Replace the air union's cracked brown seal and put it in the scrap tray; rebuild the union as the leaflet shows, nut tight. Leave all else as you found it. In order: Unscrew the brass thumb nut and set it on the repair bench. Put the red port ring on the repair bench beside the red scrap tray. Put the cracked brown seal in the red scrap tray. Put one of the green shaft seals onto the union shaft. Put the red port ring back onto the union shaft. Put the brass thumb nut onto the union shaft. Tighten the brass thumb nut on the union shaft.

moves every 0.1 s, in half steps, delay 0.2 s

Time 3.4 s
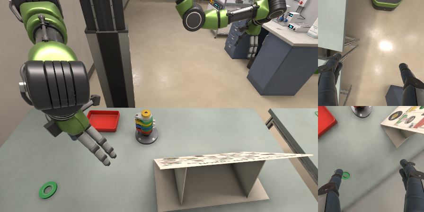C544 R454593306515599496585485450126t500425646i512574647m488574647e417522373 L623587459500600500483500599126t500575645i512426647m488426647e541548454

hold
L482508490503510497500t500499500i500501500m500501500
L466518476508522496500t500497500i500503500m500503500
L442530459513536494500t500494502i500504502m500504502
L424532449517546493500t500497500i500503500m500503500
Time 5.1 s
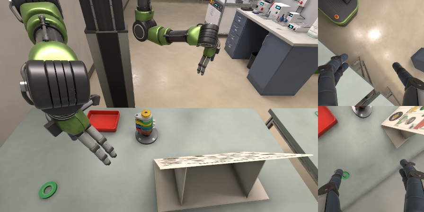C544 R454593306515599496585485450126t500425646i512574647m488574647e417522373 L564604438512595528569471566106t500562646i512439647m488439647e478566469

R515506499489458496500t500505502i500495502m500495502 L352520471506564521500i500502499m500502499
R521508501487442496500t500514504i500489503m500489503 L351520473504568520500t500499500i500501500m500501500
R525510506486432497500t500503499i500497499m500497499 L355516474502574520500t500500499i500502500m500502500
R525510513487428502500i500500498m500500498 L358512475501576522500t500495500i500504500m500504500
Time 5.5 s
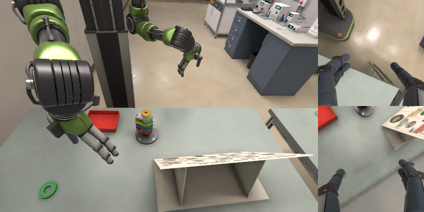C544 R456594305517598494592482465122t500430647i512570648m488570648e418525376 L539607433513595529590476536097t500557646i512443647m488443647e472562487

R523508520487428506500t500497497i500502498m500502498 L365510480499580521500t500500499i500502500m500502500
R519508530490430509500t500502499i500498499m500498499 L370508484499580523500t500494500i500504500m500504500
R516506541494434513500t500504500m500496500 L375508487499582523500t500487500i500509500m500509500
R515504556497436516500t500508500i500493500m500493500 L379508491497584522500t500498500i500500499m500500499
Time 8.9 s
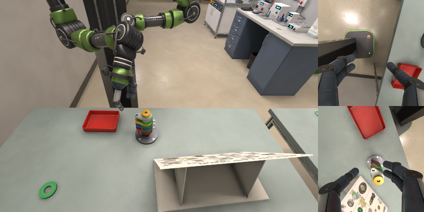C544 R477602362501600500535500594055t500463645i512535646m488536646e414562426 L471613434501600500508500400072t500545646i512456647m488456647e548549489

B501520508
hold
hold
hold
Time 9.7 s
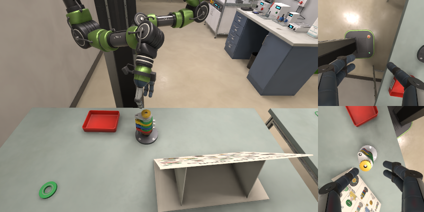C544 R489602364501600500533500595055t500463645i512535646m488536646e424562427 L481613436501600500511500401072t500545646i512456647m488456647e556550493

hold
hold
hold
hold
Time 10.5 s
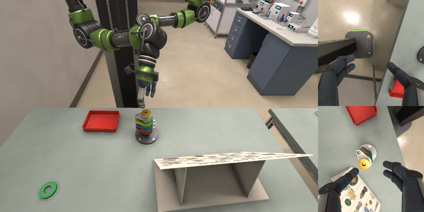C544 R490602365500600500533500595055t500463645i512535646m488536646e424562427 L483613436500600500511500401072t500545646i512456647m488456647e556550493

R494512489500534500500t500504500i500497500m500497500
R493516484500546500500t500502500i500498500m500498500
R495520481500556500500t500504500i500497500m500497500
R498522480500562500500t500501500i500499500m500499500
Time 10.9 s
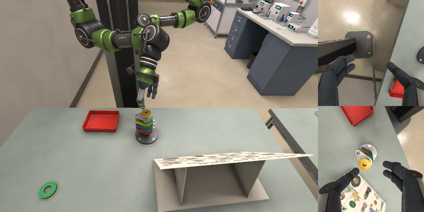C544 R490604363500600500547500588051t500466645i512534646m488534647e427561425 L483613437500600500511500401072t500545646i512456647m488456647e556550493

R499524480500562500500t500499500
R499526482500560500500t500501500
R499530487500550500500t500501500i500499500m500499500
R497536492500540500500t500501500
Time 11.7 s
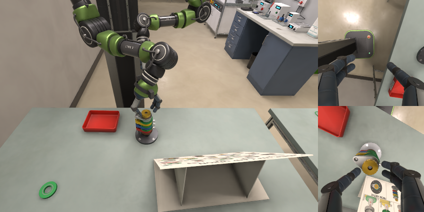C544 R490613358500600500586500551046t500469645i512531647m488532647e435557418 L483613436500600500511500401072t500545646i512456647m488456647e556550493

Rt500502500i500499500m500499500
Rt500511496i500495498m500496498
Rt500522490i500486494m500487494 L497500501
Rt500529486i500480492m500481492
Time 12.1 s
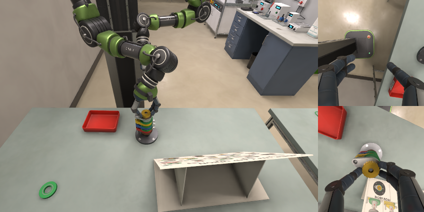C544 R490615358500600500589500546034t500473646i512525647m488524646e436556417 L483613436500600500511500401072t500545646i512456647m488456647e556550493

hold
Rt500530487i500478492m500480493
R500498504500474500500
R500498504500426500500t500529488
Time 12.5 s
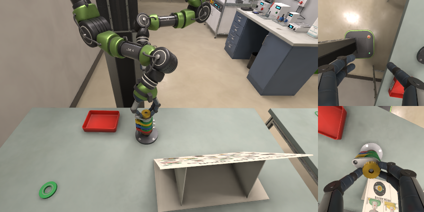C544 R489616358500600500589500546031t500475644i512523645m488522645e435556417 L482613436500600500511500401072t500545646i512456647m488456647e556550493

R500498504500384500500
R500498504498358499500
R500498506498348499500
R498496506498346499500
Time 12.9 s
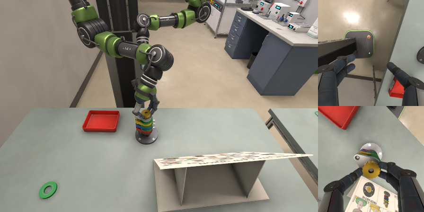C544 R490616358500600501555499584030t500475644i512523645m488521645e429560423 L482613436500600500511500401072t500545646i512456647m488456647e556550493

R498496506498348499500
R497496503499350497500
R497496503497374497500t500517495i500487497m500489497
R497498501497418497500t500502500i500499500m500499500
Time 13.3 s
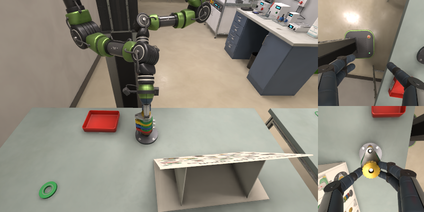C544 R490616359499600502472498596030t500475644i512524646m488521645e418564429 L483613436500600500511500401072t500545646i512456647m488456647e556550493

R496498505497480497500t500498500i500501500m500501500
R494500510498546499500t500497500i500502500m500502500
R495500517498582499500t500497500i500503500m500503500
R499500523498570499500t500495500i500507500m500509500
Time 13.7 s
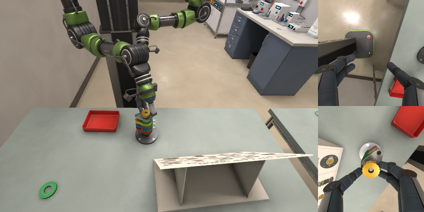C544 R490616359500600501450499587036t500471645i512525646m488523646e415565430 L482613437500600500511500401072t500545646i512456647m488456647e556550493

R509498532498540499500t500488500i500514500m500516501
R527500544t500488500 L497498503
R541498553t500490500
R531498562t500494500i500504500m500504500
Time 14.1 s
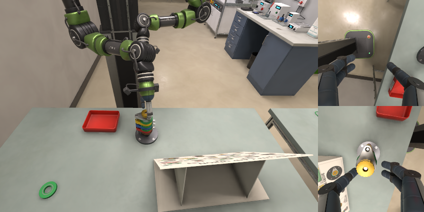C544 R492616364500600500478500598062t500457645i512537646m488536647e417565431 L483613436500600500511500401072t500545646i512456647m488456647e556550493

R503498562t500501500
R464500550t500504500
R435498527t500505500m500501500
R421498498
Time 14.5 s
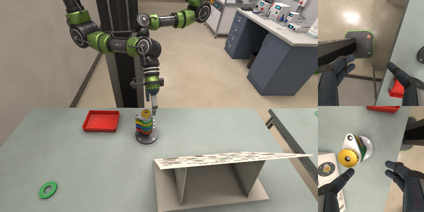C544 R495616372500600500479500598069t500454645i512540646m488540647e417565433 L483613436500600500511500401072t500545646i512456647m488456647e556550493

R425498467
R449498440t500494501
R488500430t500488501
R537502437500502500500t500484501
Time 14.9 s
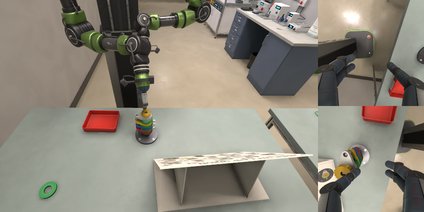C544 R484615372500600500478500598053t500470644i512540646m488540647e408566437 L482613437500600499511499401072t500545646i512456647m488456647e556550493

R575504459t500480501
R601502491t500475502
R608500527t500475501
R575500559
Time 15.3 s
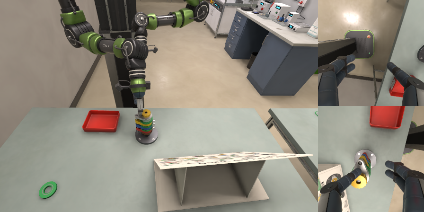C544 R486615364501600499482501598071t500452645i512540646m488540647e415565432 L480613436501600500511500401072t500545646i512456647m488456647e556550492

R517496570t500503500
R459494557t500510500
R422496533t500511500
R409498495
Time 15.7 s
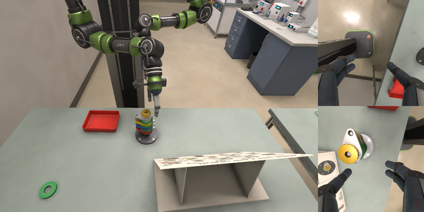C544 R496615374500600499479501598073t500450645i512540646m488540647e416565434 L484613437500600500511500401072t500545646i512456647m488456647e557550493

R424500464
R456502439t500496501
R498502432t500491501
R541502441t500488501
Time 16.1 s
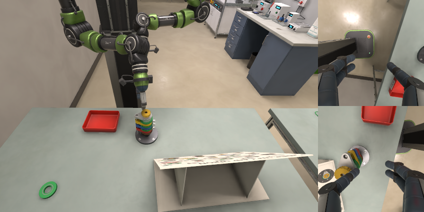C544 R482615372501600500479501598057t500467644i512540646m488540647e408566437 L482613437500600499511499401072t500545646i512456647m488456647e556550493

R575502464t500483502
R597500494t500477502
R609500523t500472502
R516504498501500503500t500481502i500495500m500495500 B500500500
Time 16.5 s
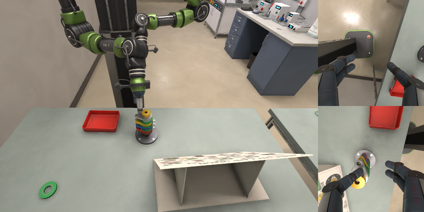C544 R482615365498600499483501599054t500469644i512540646m488540647e413565433 L480613437501600499511499401072t500545646i512456647m488456647e556550492

Rt500505501
Rt500511501
R471496501t500512501
Rt500514500
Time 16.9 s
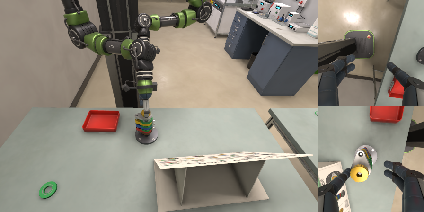C544 R488616365497600499484500599071t500448646i512536646m488536647e414565433 L484613436500600500511500401072t500545646i512456647m488456647e557550493

Rt500518500m500499500
Rt500508500
R505496498t500502500i500494500m500494500
R508492490t500502499i500505500m500505500
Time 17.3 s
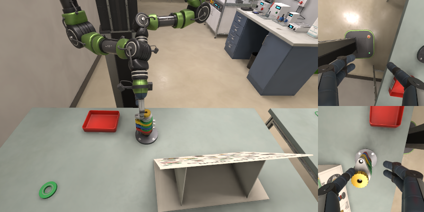C544 R483616365497600500484500599062t500457646i512536646m488536647e413565433 L481613436501600500511500401072t500545646i512456647m488456647e556550492

R505482487t500502499
R501470487m500507500
R497462492
R497462497
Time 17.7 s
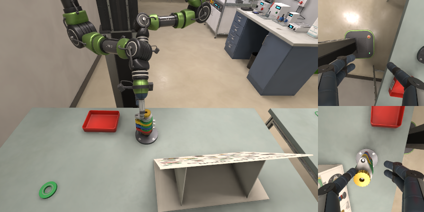C544 R484613363497600500483500599064t500458645i512539646m488539647e414565432 L482613436500600500511500401072t500545646i512456647m488456647e556550492

R498470499
hold
R499492502t500499500
hold
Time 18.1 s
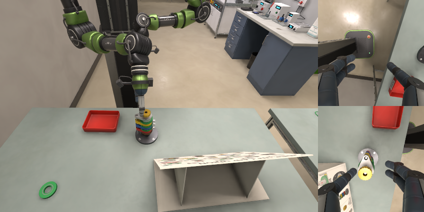C544 R484608362497600500483500599065t500458645i512540646m488540647e415565432 L482613436500600500511500401072t500545646i512456647m488456647e556550492

hold
hold
hold
hold
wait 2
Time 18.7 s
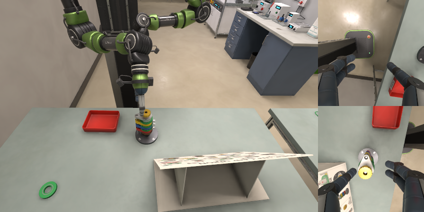C544 R484608362497600500483500599066t500458645i512540646m488540647e415565432 L482613436500600500511500401072t500545646i512456647m488456647e556550492

R500498500498512499500t500501500
R501498498499524497500i500499500
R504498495499544497500t500504500i500497500m500497500
R507498494499558497500t500503500
R511498494499570497500t500506500i500495500m500495500
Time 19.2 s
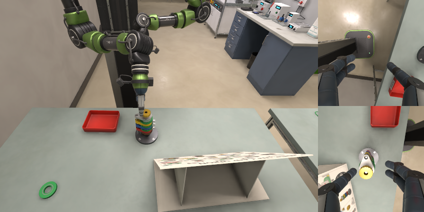C544 R484608362497600499491500600065t500458645i512540646m488540647e415565431 L482613436500600500511500401072t500545646i512456647m488456647e556550492

R511498494498578499500t500502500i500498500m500497500
R511498494498580499500t500505500i500496500m500496500
R511498494498582499500t500501500i500498500m500498500
R509498493499580497500t500504500i500497500m500497500
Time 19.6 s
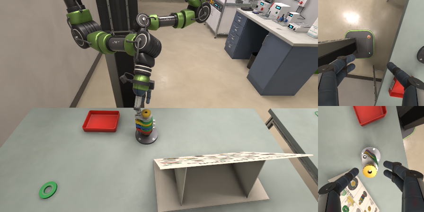C544 R487608360499600500536501593055t500464645i512536646m488536647e423562426 L482613436500600500511500401072t500545646i512456647m488456647e556550492

R509496493499580497500t500501500i500500501m500499500
R509496493499574497500t500504500i500498500m500497500
R509498495500568500500t500501500i500499500m500499500
R506508496500550500500i500498500m500499500
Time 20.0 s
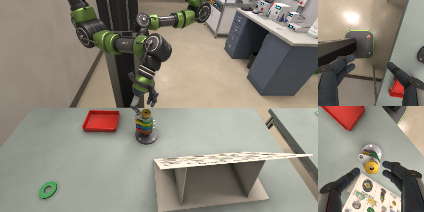C544 R489608359500600499574500567050t500466645i512534647m488534647e431559421 L482613436500600500511500401072t500545646i512456647m488456647e556550492

R505518498500534500500t500501500i500499500m500499500
R502530501500518500500t500499500i500499500
R499534502t500499500i500499500
R497526503t500499500
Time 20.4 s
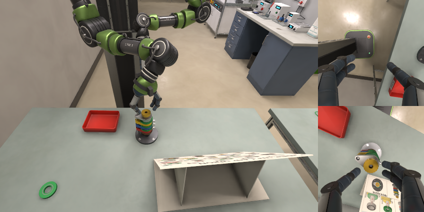C544 R490611358500600499588501548048t500468645i512533647m488532647e435556418 L482613436500600500511500401072t500545646i512456647m488456647e556550492

R497514503
hold
hold
hold
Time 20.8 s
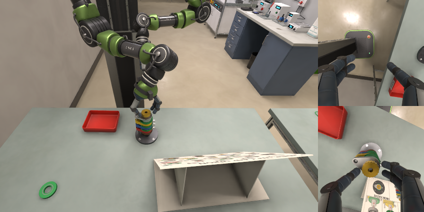C544 R490614358500600499588501547048t500467645i512532647m488532647e435556418 L482613436500600500511500401072t500545646i512456647m488456647e556550492

R497500503t500504500i500496500m500495500
R495502502501498498500t500505500i500495500
Rt500505500i500495500m500495500
R495500502501490498500t500505500i500495500m500494500
R497498501500452500500t500505500i500495500m500495500
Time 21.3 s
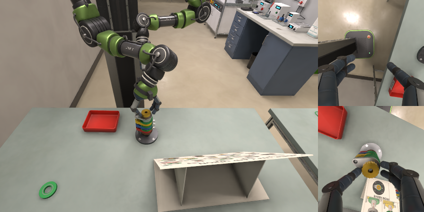C544 R490615359500600499588500548041t500470645i512528647m488528647e435557418 L482613436500600500511500401072t500545646i512456647m488456647e556550492

R497498501500408500500t500503499i500498499m500498499
R497498501500374500500t500511497i500493498m500493498
R497498503498358499500t500519493i500488496m500488496
R497498503498352499500t500521493i500486496m500486496
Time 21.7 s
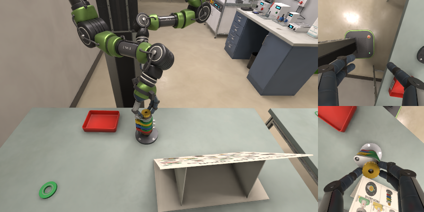C544 R490615359501600501569499572035t500473645i512524646m488524647e432558420 L482613436500600500511500401072t500545646i512456647m488456647e556550492

R497498503496350499500t500520493
R497496503496350499500t500519493i500488496
R497496503497358497500t500515495i500491497m500490497
R497496503497398497500t500506498i500497499m500496499
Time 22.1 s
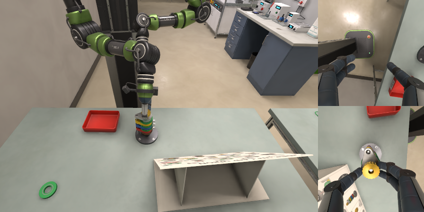C544 R490615359500600501492499600032t500474645i512523646m488523646e421563427 L482613436500600500511500401072t500545646i512456647m488456647e556550492

R497498501497448497500t500499500i500501500m500501500
R497498501499518497500t500498500i500502500m500502500
R497498503501578498500t500498500i500503500m500503500
R499498502501620498500
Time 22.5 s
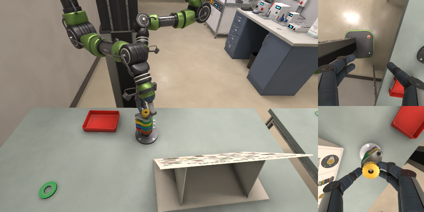C544 R490615359500600500445500584035t500472645i512524646m488524646e415565430 L482613436500600500511500401072t500545646i512456647m488456647e556550492

R500498500500640500500
R500498500497648501500
R501498498497650501500
R500496500497652501500
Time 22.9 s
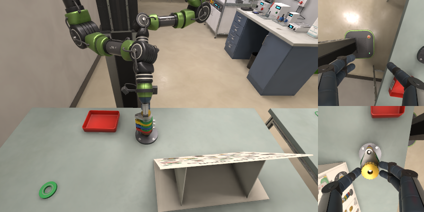C544 R490615359501600501514499599039t500470645i512526646m488526646e422563427 L482613436500600500511500401072t500545646i512456647m488456647e556550492

R500496500499648502500t500501501i500499501m500498501
R498496499499612502500t500504501i500497501m500496501
R496496499501564503500i500496500m500496500
Rt500502499i500499499m500498499
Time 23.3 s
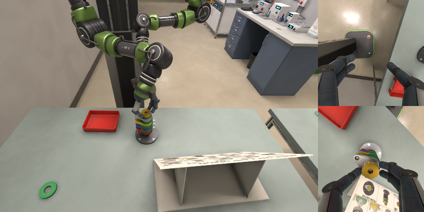C544 R490615359502600499578499563038t500470645i512526646m488526647e431559421 L482613436500600500511500401072t500545646i512456647m488456647e556550492

R497498503502504501500t500508497i500495498m500494498
R499498504500464500500t500514495i500489497m500489496
R499498504500416500500t500517494i500487496m500486495
R499498504500378500500t500514496i500489497m500489497
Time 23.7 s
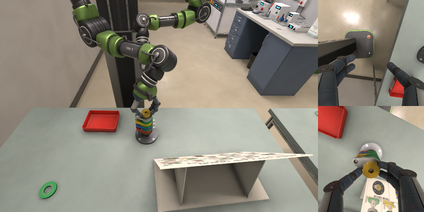C544 R489615358501600500585500552033t500474645i512524646m488523646e434557418 L482613436500600500511500401072t500545646i512456647m488456647e556550492

R497496503500358500500t500516495i500488497m500488497
R497496503498350499500t500518494i500486496m500486496
R496498505496348499500t500519493
R496498505496350499500t500518494
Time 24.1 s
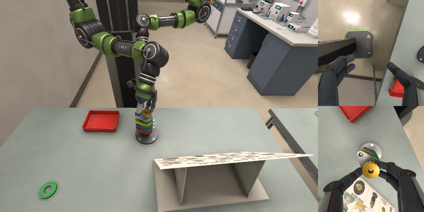C544 R490615358501600501539499592032t500474645i512523646m488522646e427561424 L482613436500600500511500401072t500545646i512456647m488456647e556550492

R495496502496354499500t500516495i500488496m500488496
R496496500497388497500t500508498i500495499m500495499
Rt500501500i500501500m500501500
R497496501497504497500t500499500i500502500m500502500
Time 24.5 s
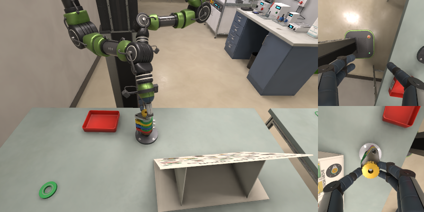C544 R490615359499600501451499587032t500473645i512523646m488522646e415565430 L482613436500600500511500401072t500545646i512456647m488456647e556550492

R497498501498566499500t500497500i500503500m500503500
R497498501500612500500
R498498499500636500500
R500498500498646499500
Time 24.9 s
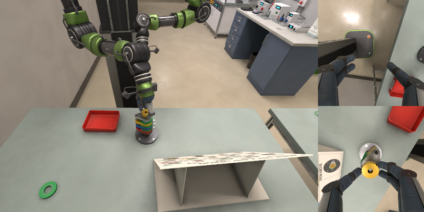C544 R490615359500600501470499595038t500470645i512526646m488525646e417564429 L482613436500600500511500401072t500545646i512456647m488456647e556550492

R501496498498650499500
R498496499497652501500
R498496499499652502500
R497496501499620504500t500504500i500496500m500497500
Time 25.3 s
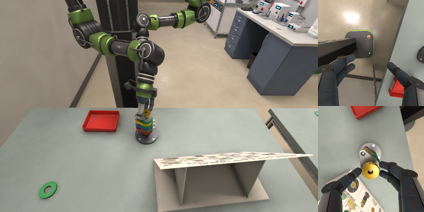C544 R490615359502600501541499591039t500470645i512526646m488525647e424562426 L482613436500600500511500401072t500545646i512456647m488456647e556550492

R497496501501574503500
R497498501501532503500
R497498501502508501500t500505499i500496499m500496499
R497498501500472500500t500516495i500488496m500487496
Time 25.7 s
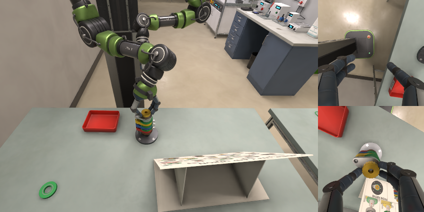C544 R489614358501600499587500549035t500472645i512524646m488524647e434557419 L482613436500600500511500401072t500545646i512456647m488456647e556550492

R497498501500424500500t500525490i500480493m500479492
R497498503500384500500
R497496503498362499500t500523492m500481494
R497496503498352499500t500521492i500482494m500482494
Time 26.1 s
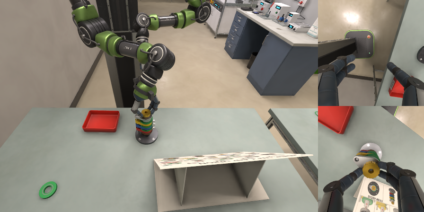C544 R490615358501600500568499574031t500475644i512523646m488522646e430559421 L482613436500600500511500401072t500545646i512456647m488456647e556550492

R497496503498350499500t500521493
R497496503496350499500t500520493i500483495m500483495
R495498502496352499500i500484495m500484495
R496496500497380497500t500510497i500492498m500492498
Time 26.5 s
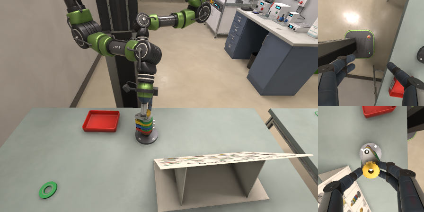C544 R490614359500600502490498599031t500474644i512523646m488522646e419564428 L482613436500600500511500401072t500545646i512456647m488456647e556550492

R496496500497426497500t500501500i500501500m500501500
R496498500497490497500t500499500i500502500m500502500
R497498501499556497500t500498500i500503500m500503500
R497500501501604498500
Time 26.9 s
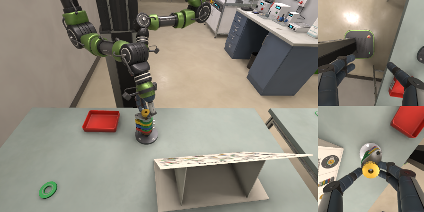C544 R490614359500600500444500583035t500472645i512524646m488524647e415565430 L482613436500600500511500401072t500545646i512456647m488456647e556550492

R499498502500634500500
R500498500500646500500
R501496498497650501500
R500498500497652501500
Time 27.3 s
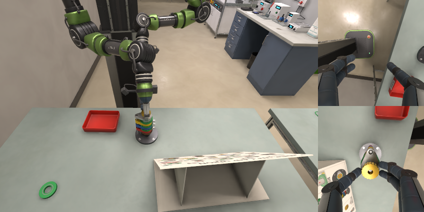C544 R489614359501600501506499600038t500471645i512526646m488525647e421563427 L482613436500600500511500401072t500545646i512456647m488456647e556550492

R500498500499652502500i500501500m500501500
R497496501499630502500t500503501i500496500m500497500
R497496501501582503500
Rt500501500i500499500m500499500
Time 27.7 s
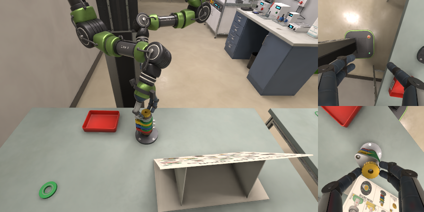C544 R490615358502600499573499569038t500471645i512526646m488526647e430560422 L482613436500600500511500401072t500545646i512456647m488456647e556550492

R497498503t500511497i500493498m500492498
R497498503500482500500t500521492i500485495m500484494
R497498503500436500500t500524490i500481493m500481493
R499498504500392500500t500523491i500481494m500480493
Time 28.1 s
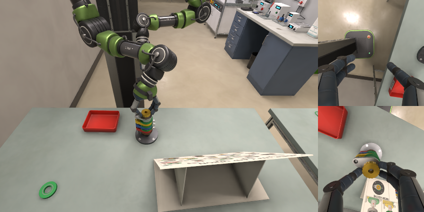C544 R489614358501600500587500550032t500474645i512523646m488523646e434557418 L482613436500600500511500401072t500545646i512456647m488456647e556550492

R499498504500364500500t500522492m500481494
R496498505498352499500m500482494
R497498503498348499500t500521493i500483495
R497498503496348499500m500483495
